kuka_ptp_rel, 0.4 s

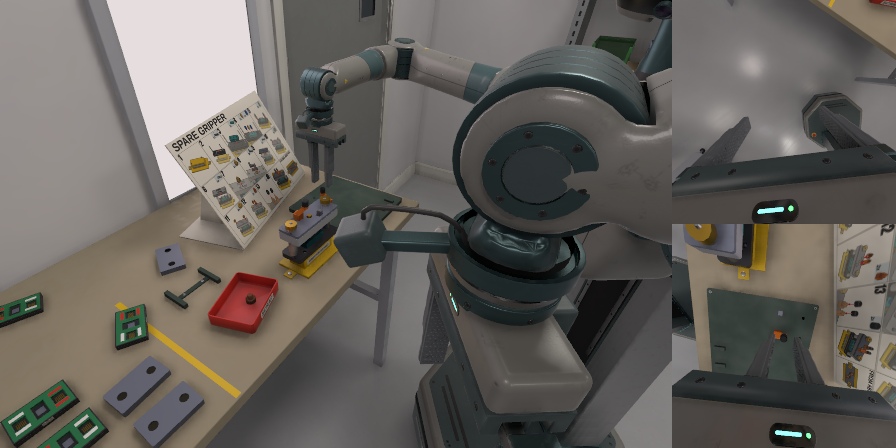R joints 98 55 -96 106 -85 89 -4, 581 -334 92, 0 0 -100, 81 -58 0, 34. L joints -14 125 24 113 124 -83 32, 462 428 276, 0 0 -100, 0 -100 0, 128. Torso joints 603. Base. Camera 563 588 604, -2 -81 -59, -100 3 -1

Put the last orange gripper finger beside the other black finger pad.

R: PTP_REL {A1 -1.54, A2 0.03, A3 -0.44, A4 0.14, A5 -1.31, A6 -1.40, A7 0.12}
